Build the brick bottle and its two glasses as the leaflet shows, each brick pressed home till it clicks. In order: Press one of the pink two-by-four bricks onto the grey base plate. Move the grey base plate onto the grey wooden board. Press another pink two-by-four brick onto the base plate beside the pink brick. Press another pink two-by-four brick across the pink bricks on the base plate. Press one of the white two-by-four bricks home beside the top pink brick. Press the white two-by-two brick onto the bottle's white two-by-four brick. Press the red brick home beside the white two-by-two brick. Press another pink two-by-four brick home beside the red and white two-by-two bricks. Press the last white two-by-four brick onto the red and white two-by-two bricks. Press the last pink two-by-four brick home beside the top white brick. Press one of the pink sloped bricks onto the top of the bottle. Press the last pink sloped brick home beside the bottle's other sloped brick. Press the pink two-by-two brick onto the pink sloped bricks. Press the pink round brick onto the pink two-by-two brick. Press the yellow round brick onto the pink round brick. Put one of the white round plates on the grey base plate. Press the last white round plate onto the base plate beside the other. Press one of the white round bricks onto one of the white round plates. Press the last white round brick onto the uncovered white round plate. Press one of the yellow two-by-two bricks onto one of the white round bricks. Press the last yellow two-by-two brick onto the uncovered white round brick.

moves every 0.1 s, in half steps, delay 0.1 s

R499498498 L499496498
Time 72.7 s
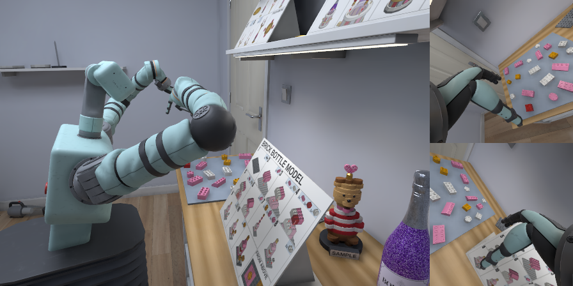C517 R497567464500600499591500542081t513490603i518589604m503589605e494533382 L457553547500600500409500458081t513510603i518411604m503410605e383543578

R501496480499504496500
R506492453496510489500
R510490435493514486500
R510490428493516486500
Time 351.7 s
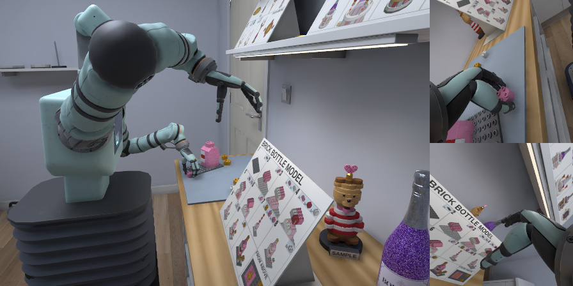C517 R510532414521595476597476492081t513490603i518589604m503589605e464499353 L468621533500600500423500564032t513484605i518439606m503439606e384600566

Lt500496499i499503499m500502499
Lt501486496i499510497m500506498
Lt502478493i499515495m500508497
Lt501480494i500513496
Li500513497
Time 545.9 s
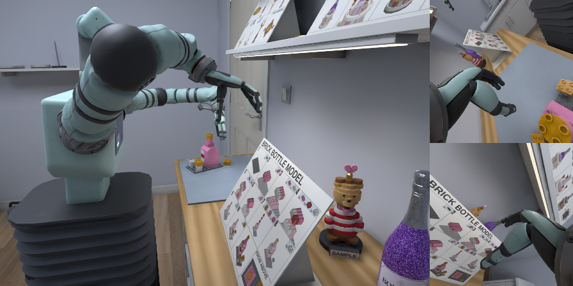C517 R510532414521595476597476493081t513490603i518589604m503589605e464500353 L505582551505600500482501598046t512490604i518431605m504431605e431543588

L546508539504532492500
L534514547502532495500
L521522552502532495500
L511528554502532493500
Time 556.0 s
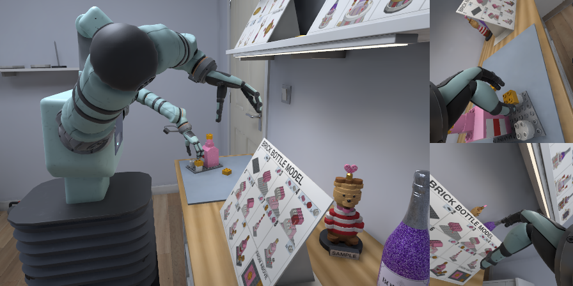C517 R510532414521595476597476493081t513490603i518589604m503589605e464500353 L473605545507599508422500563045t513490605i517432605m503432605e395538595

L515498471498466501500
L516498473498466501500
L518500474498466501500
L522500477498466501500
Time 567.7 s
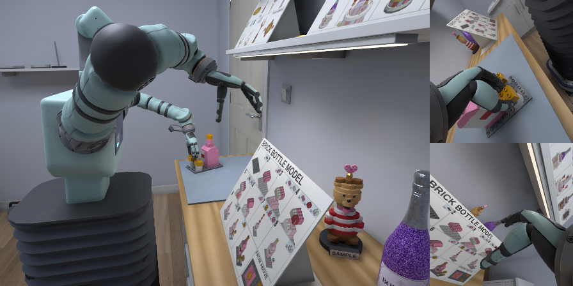C517 R510532414521595476597476493081t513490603i518589604m503589605e464500353 L469610561501600499450501587027t513481605i517442605m504442605e392542595

hold
hold
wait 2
L497496499504500492500
L498496501505500485500
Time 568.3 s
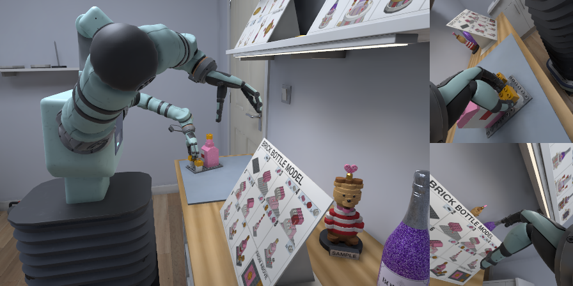C517 R511532414521595476597476493081t513490603i518589604m503589605e464500353 L469610561503600500450502587027t513481605i517442605m504442605e391541595

L497498499505500490500
L497500499
L498502501
hold
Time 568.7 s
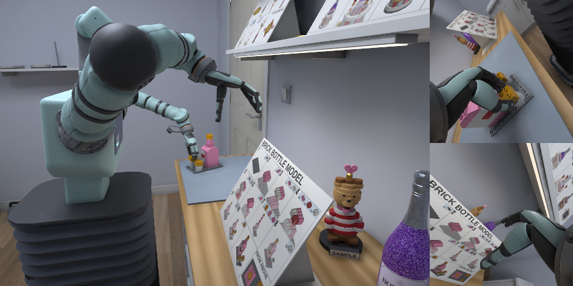C517 R510532414521595476597476492081t513490603i518589604m503589605e464500353 L469611562507600502450502587027t513481605i517442605m504442605e390541595

L497500499
hold
hold
hold
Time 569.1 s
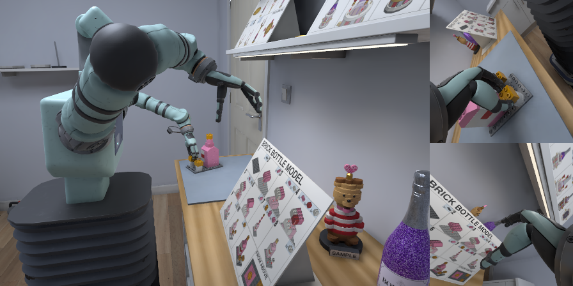C517 R510532414521595476597476492081t513490603i518589604m503589605e464500353 L469611562507600502451502587027t513481605i517442605m504442605e390541595

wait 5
Lt501492498i500504499m500503499
L497494499t500499500i500501500m500501500
L497488499t500501500i500499500m500499500
L497482499t500501500i500498500m500498500
L497482499499498504500t500502500i500498500m500498500
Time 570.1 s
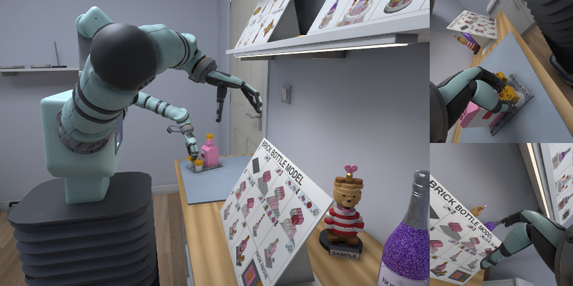C517 R511532414521595476597476493081t513490603i518589604m503589605e464500353 L469609562507600502451502587030t513483605i518440605m503440605e390539595

L497488499498496507500t500502500i500497500m500497500
L497490499497496510500t500505500i500495500m500494500
L497490497497498510500i500495500
L499492496t500503500
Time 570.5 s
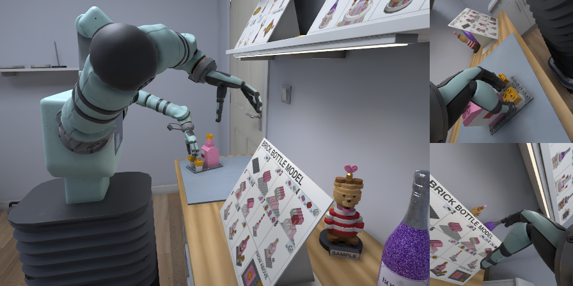C517 R510532414521595476597476492081t513490603i518589604m503589605e464500353 L468608562501600500448500586039t513487605i518435605m503435605e391539595

L499496498501500502500
Li500499500
L497496499
Lt500496500i500503500m500503500
Lt500494500i500505500m500505500
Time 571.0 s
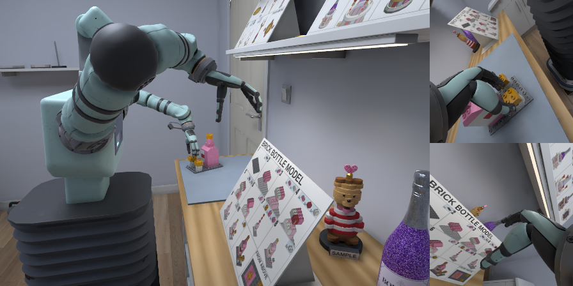C517 R510532414521595476597476493081t513490603i518589604m503589605e464500353 L468607562500600500448499586041t513488605i518434605m503434605e392539595

Li500505500
Lt500495500i500505500m500505500
Lt500495500i500505500m500505500
Lt500495500i500505500m500505500
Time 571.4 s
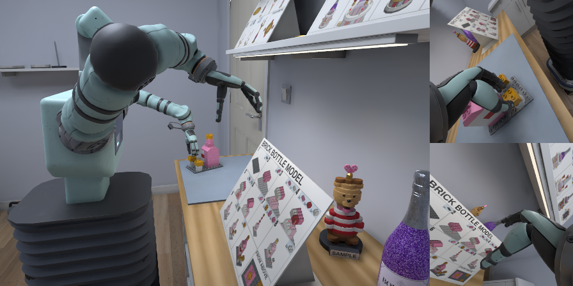C517 R510532414521595476597476492081t513490603i518589604m503589605e464500353 L468607562500600500448499586028t513481605i518441605m503441605e392539595

Lt500495500i500505500m500505500
Lt500495500i500505500m500505500
Lt500495500i500505500m500505500
Lt500495500i500505500m500505500
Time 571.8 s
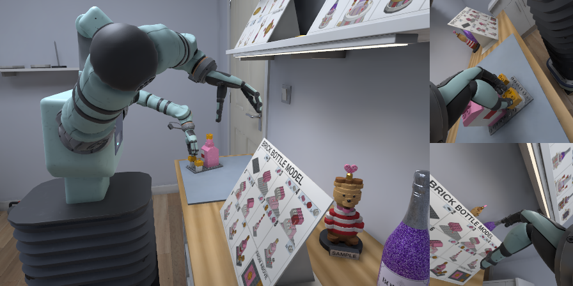C517 R510532414521595476597476493081t513490603i518589604m503589605e464500353 L468607562500600500448499586016t513475605i518447605m503447605e392539595

Lt500495500i500505500m500505500
Lt500495500i500505500m500505500
Lt500494500i500505500m500505500
Lt500494500i500505500m500505500
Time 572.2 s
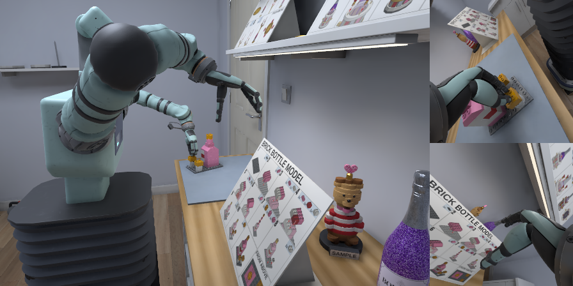C517 R510532414521595476597476492081t513490603i518589604m503589605e464500353 L468607562500600500448499586004t513469605i518453606m503453605e392539595

Lt500494500i500506500m500505500
Lt500494498i500504499m500502499
Lt501481492i499513495m500506497
Lt504469482i498522488m501511494
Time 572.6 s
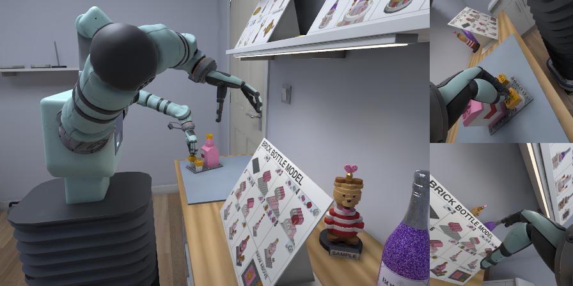C517 R510532414521595476597476492081t513490603i518589604m503589605e464500353 L468607562500600500448499586000t513463604i518457606m503458604e392539595

Lt506463474i497527483m501513492
L497502499t507466476
L497506499i497523486m502511494
L497506499t507470478i497522486
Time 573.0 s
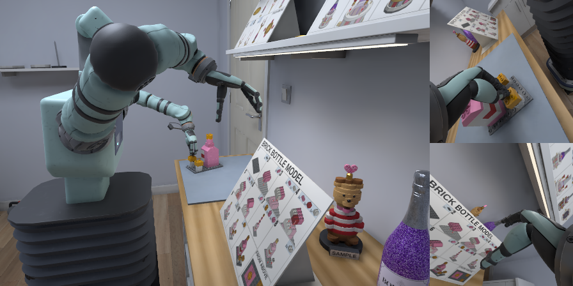C517 R510532414521595476597476493081t513490603i518589604m503589605e464500353 L468608562500600500448499586000t511457602i518461604m503460603e392539595

L497506499
L497510499
L498516501t506472481i497520487m501509494
L498520501t505476485i498517490m501507496
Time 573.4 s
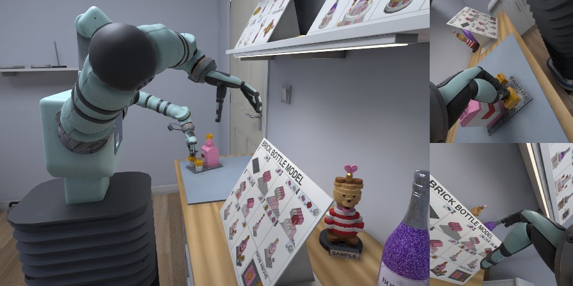C517 R510532414521595476597476492081t513490603i518589604m503589605e464500353 L468609561500600500448500586000t512457602i518462604m504461602e392540595

L499524503t505480489i498513493m501505498
L499528503t504484492i499509495m501503500
L499530503t503489495i499506497m500501501
Lt502494498i499503499m499499502
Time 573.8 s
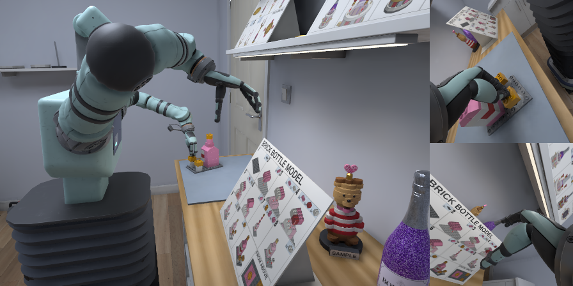C517 R510532414521595476597476492081t513490603i518589604m503589605e464500353 L468609562501600501448500586000t512458602i517462603m504462602e392541595

Lt502499500i500500501m500498502
Lt502498499
Lt502499500
hold
hold
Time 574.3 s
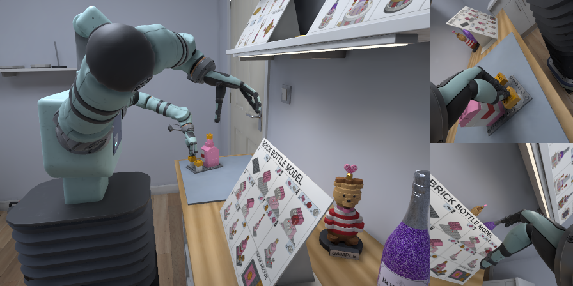C517 R510532413522595476597476492081t513490603i518589604m503589605e464500353 L468609561501600501448500586000t512459602i518463604m504462602e392541595

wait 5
L501524502
L501518502
L499514503
L499510503
L501508502
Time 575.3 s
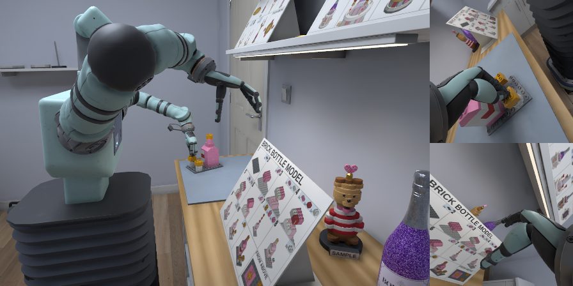C517 R510532414521595476597476492081t513490603i518589604m503589605e464500353 L468609562500600501449499586000t512459603i518462604m504462602e392541595

Lm500498502
hold
L501508502
hold
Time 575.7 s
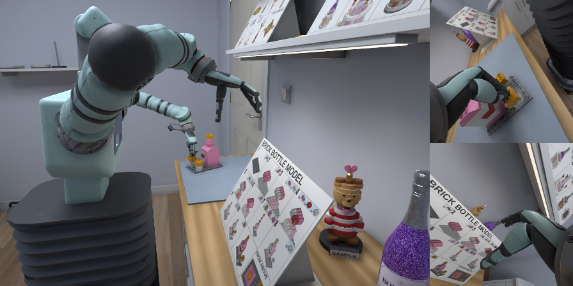C517 R510532414521595476597476492081t513490603i518589604m503589605e464500353 L468609562500600501449499586000t512459603i518462604m504462602e392541595

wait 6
L501502502
L503496501
L503490501
L500488500t501497499i499503499m500499501
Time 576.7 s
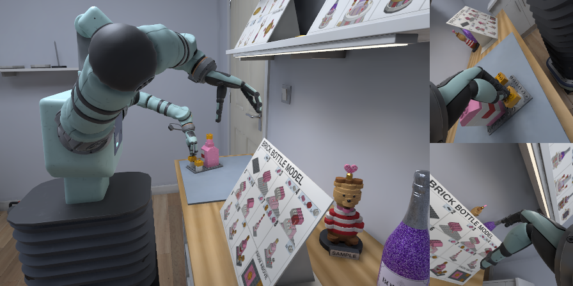C517 R511532414521595476597476493081t513490603i518589604m503589605e464500353 L469609562499600500448499586000t512459603i518460605m504461603e392540595

L497488497t501500500i499501499m500499501
Lt501499500i499502499
Lt501498500
Li499503499
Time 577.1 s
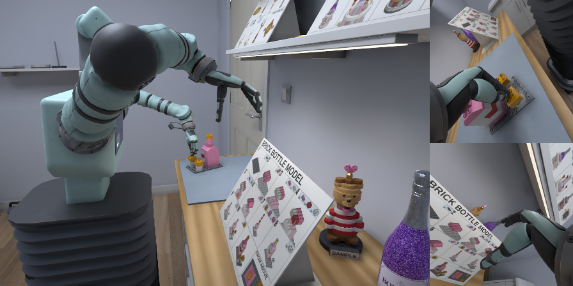C517 R510532414521595476597476492081t513490603i518589604m503589605e464500353 L469607562500600500448499586000t512459603i518460605m504461603e392539595

Lt501499500i499502499
Lt501500500i500501499
Lt501506501i500496501m500493502
Lt501519502i500484502m499483502
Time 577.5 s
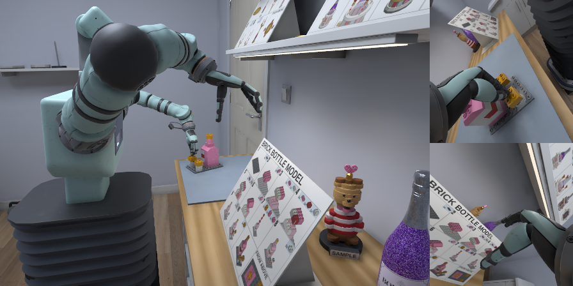C517 R511532414521595476597476492081t513490603i518589604m503589605e464500353 L469607562500600500448499586000t512459603i518459605m504461604e392539595

Lt501528502i500475501m499473503
Lt501528502i501477501m500478502
Li500484498m501487499
Lt500507499i499493498m501495499
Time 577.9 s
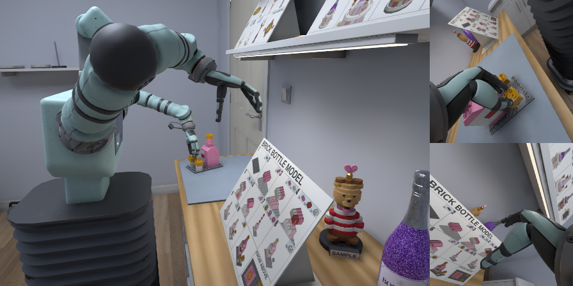C517 R510532414521595476597476493081t513490603i518589604m503589605e464500353 L469607562500600500448499586035t512485605i518437607m503436606e392539595

hold
hold
hold
hold
hold
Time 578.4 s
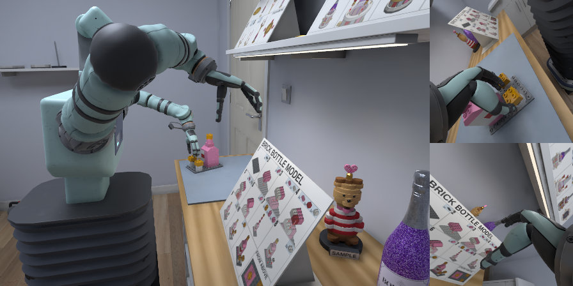C517 R510532414521595476597476493081t513490603i518589604m503589605e464500353 L469607562500600500448499586043t512489604i517433605m504433605e392539595

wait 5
L497504499500496500500
L496512499500494500500
L495516498500494500500
L494518496500494500500
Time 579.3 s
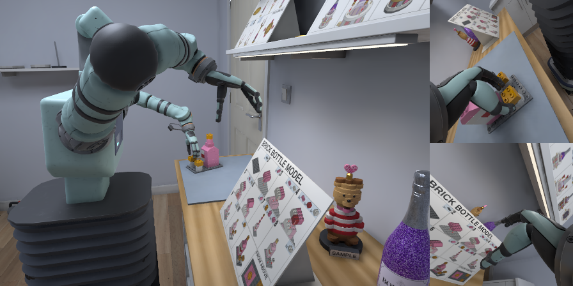C517 R510532414521595476597476493081t513490603i518589604m503589605e464500353 L468610562500600500445500584043t512489604i517433605m504433605e391540595

L494514496500494500500
L497506497
hold
L499498496
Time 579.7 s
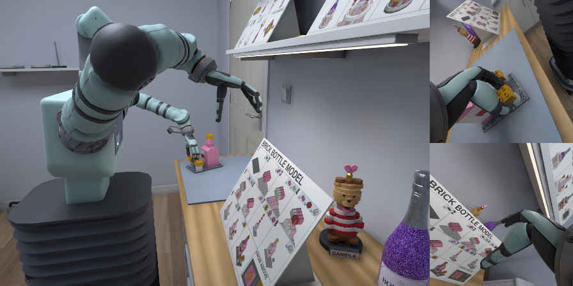C517 R510532414521595476597476492081t513490603i518589604m503589605e464500353 L468613562499600500443500582043t512489604i517433605m504433605e391541595

hold
hold
Lt500496500i500503500m500503500
Lt500494500i500505500m500505500
Lm500505500
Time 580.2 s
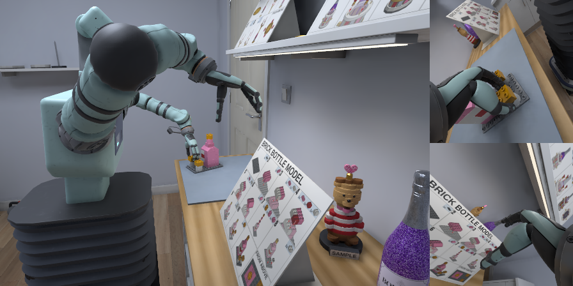C517 R510532414521595476597476493081t513490603i518589604m503589605e464500353 L468613561499600500443500582040t512487604i517434605m504434605e391542595

Lt500496500i500505500m500505500
Lt500496500i500505500m500504500
Lt501500500i500501500m500501500
Lt501490498i500506499m500503499
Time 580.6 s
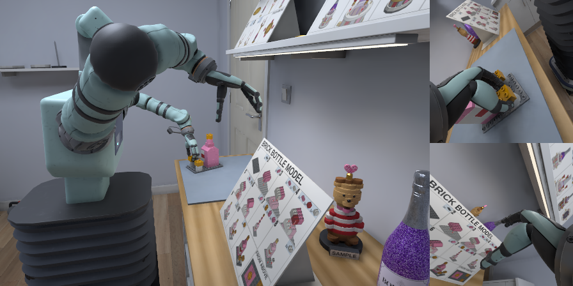C517 R510532414521595476597476493081t513490603i518589604m503589605e464500353 L468613561499600500443500582030t513483604i517440605m504440605e391542595

Lt502477493i500514496m500507497
Lt503470489i500519493m500510496
Lt502474491i500518494m500509497
Lt502476492i499517495m500510497
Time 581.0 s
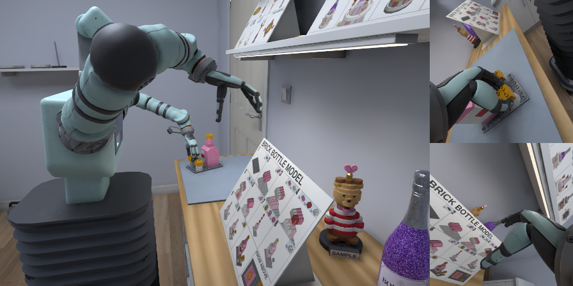C517 R510532414521595476597476493081t513490603i518589604m503589605e464500353 L468613561499600500443500582026t513480604i518441605m504441604e391542595

Lt502478493i499515496m500509498
Lt502481495i499512497m500507499
Lt501487497i500509498m500505499
Lt501490498i500506499m500504499
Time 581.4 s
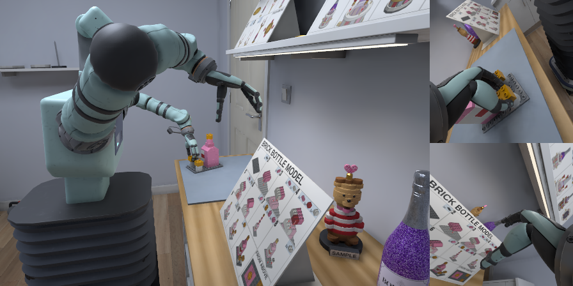C517 R510532414521595476597476493081t513490603i518589604m503589605e464500353 L468613561499600500443500582027t513480604i517441605m503441605e391542595

Lt500493499i500505499m500503499
Lt500494499i500504499m500502499
hold
Lt500492498
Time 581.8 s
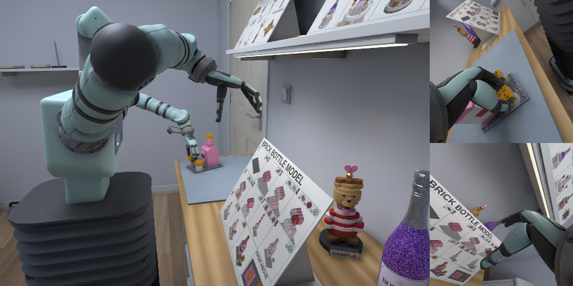C517 R510532414521595476597476492081t513490603i518589604m503589605e464500353 L468613561499600500443500582028t513481604i518441605m503441605e391542595

L498496501497506499500t501489498i500506499m500503499
L499494503497512499500t501487497i500508498m500505499
L499494503497510499500t501486497i500509498
hold
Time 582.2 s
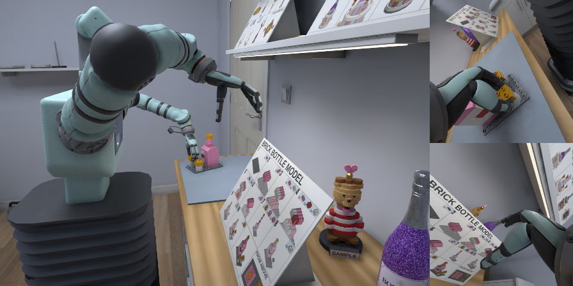C517 R510532414521595476597476493081t513490603i518589604m503589605e464500353 L468612562500600498448502586027t513481604i518441605m503441605e391543595

L499498498
L499500498t501487497i499508498
L497500499
L497500499t501488498i500507499
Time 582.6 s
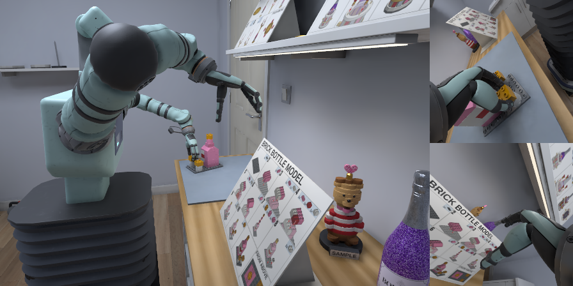C517 R510532414521595476597476493081t513490603i518589604m503589605e464500353 L468613562500600498449502586027t513481604i517441605m503441605e391544595

L497500499t501489498m501504499
L499500498
Lt500490498i500506499m500503499
Lt500492498i499504499
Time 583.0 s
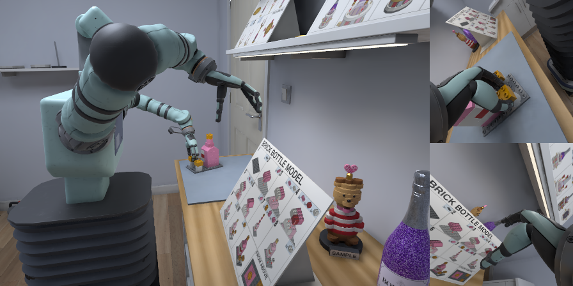C517 R510532414521595476597476493081t513490603i518589604m503589605e464500353 L468613562500600498449502586027t513481604i518441605m504441605e392544595

Lt500493498m500502499
Lt500494499i500503499
Lt501491498i500505499m500503499
Lt501486497i500508498m500504499
Lt501483496i500510498m500505499
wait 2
L497500499t501485496
L498502501t501487497i499508498
Lt501488498i499507498m500504499
Lt501489498i499506498
Lt501490498m500503499
Li500506499
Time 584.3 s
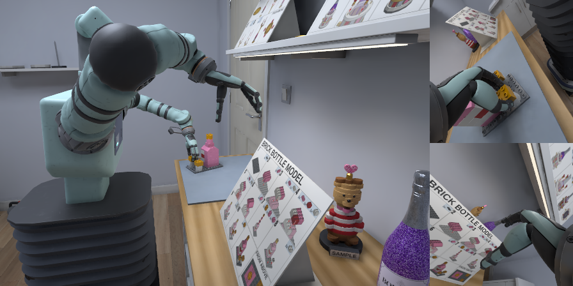C517 R510532414521595476597476492081t513490603i518589604m503589605e464500353 L468613562500600498449502586027t513481604i517441605m504441605e392544595

Lt500492498i500505499
Lt500497500i500502500m500501500
Lt500501500i500499500m500499500
Lt500501500
Lt500502500i500498500m500498500
Lt500502500i500498500m500498500
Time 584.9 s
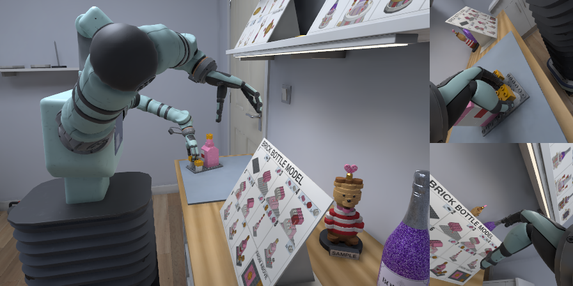C517 R511532414521595476597476493081t513490603i518589604m503589605e464500353 L468614562500600498449502586031t513483604i517439605m504439605e392545595

Lt500505500i500494500m500494500
Li500495500
hold
hold
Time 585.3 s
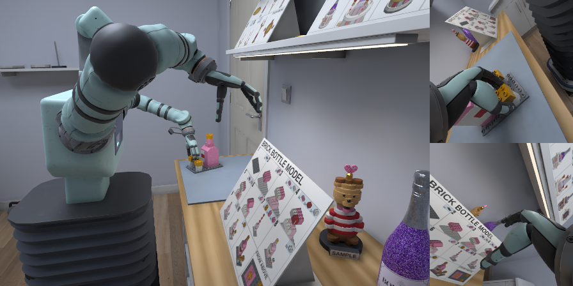C517 R510532414521595476597476493081t513490603i518589604m503589605e464500353 L468614562500600498449502586041t512487604i518434605m504433605e392544595

L499498498
hold
hold
L497494499
L499490496
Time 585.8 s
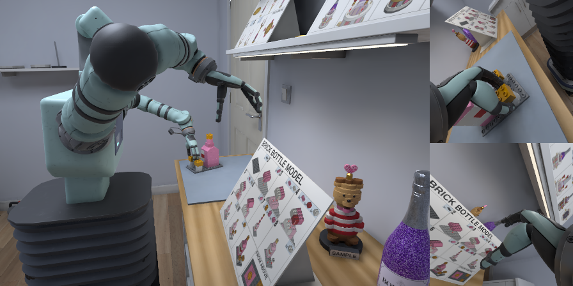C517 R510532414521595476597476493081t513490603i518589604m503589605e464500353 L468614562500600498449502586041t512487604i518434605m504433605e392544595

hold
hold
hold
hold
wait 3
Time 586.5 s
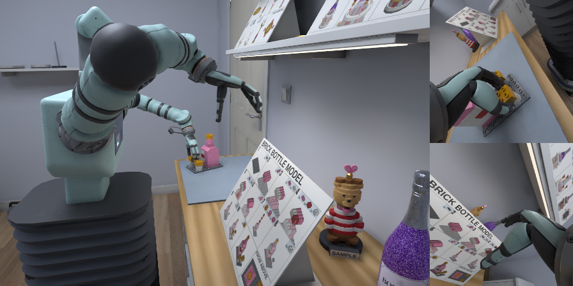C517 R510532414521595476597476492081t513490603i518589604m503589605e464500353 L468613562500600498449502586041t512487604i518434605m504433605e392544595

hold
L498496501
L498492501
L497486499
L497480497
L497478497503500501500
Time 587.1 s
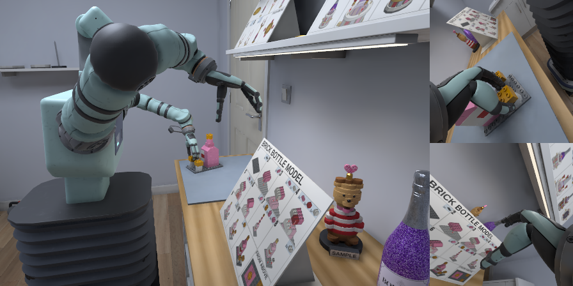C517 R510532414521595476597476492081t513490603i518589604m503589605e464500353 L468611562500600498449502586041t512487604i518434605m504433605e391542595

L499480496
L499482496503500501500
L497484499503498501500
hold
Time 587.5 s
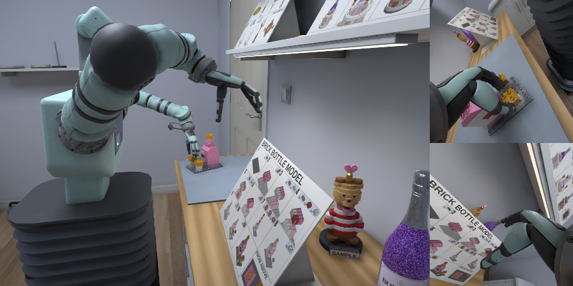C517 R510532414521595476597476492081t513490603i518589604m503589605e464500353 L468607562499600501448499585041t512487604i518434605m504433605e392539595

hold
hold
Lt500494500i500505500m500505500
hold
Li500505500m500505500
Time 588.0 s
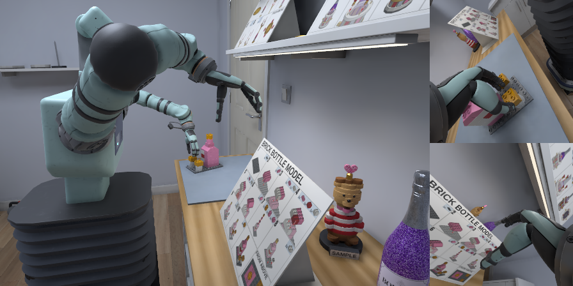C517 R510532414521595476597476493081t513490603i518589604m503589605e464500353 L468607562499600501448499585034t512484604i517437605m504437605e391539595

Lt500496500i500505500m500505500
Lt500496500i500505500m500505500
Li500505500m500505500
Lt500496500i500505500m500505500
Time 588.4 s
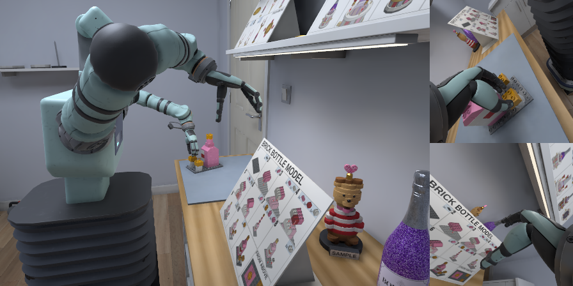C517 R510532414521595476597476493081t513490603i518589604m503589605e464500353 L468607562499600501448499585024t513479604i517443605m504443605e391539595

Lt500496500i500505500m500505500
Lt500496500i500505500m500505500
Lt500496500i500505500m500505500
Lt500496500i500505500m500505500
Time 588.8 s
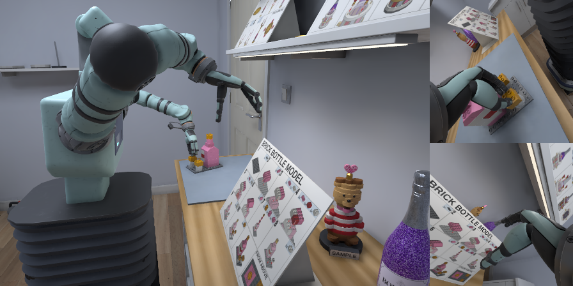C517 R510532414521595476597476492081t513490603i518589604m503589605e464500353 L468607562499600501448499585013t513475604i517449605m504449605e391539595

Lt500496500i500505500m500505500
Lt500496500i500505500m500505500
Lt500495500i500506500m500505500
Lt500495500i500505500m500505500
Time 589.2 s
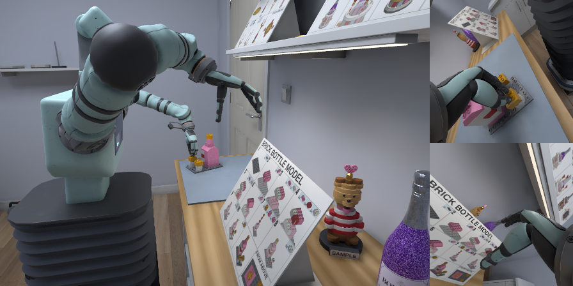C517 R510532414521595476597476493081t513490603i518589604m503589605e464500353 L468607562499600501448499585003t513470605i518455606m504455606e391539595

Lt500495500
Lt500495500
Lt500495499i500504499m500502499
Lt502483493i499513495m500506497
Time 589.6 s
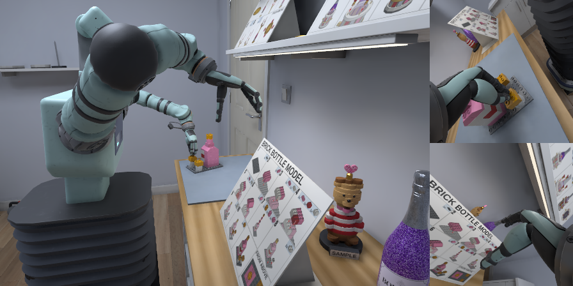C517 R510532414521595476597476493081t513490603i518589604m503589605e464500353 L468607562499600501448499585000t513466605i518457606m504458605e391539595

Lt503476488i498517492m500508495
L497498499t503479490i497514493m501507496
L497502499t504480490
L497504499t504481490i497513493
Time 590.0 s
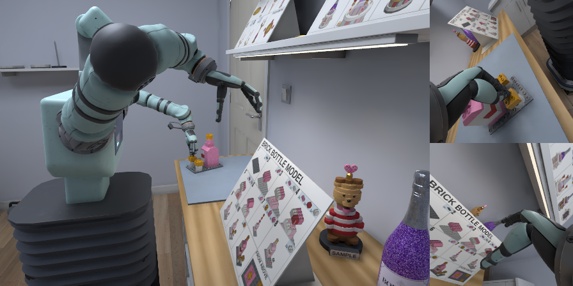C517 R510532414521595476597476493081t513490603i518589604m503589605e464500353 L468608562499600501448499585000t512460603i518462604m505460604e391539595

L499506498t507468477i496523485m500512492
L499508498
L497510499
L498512501i497521486
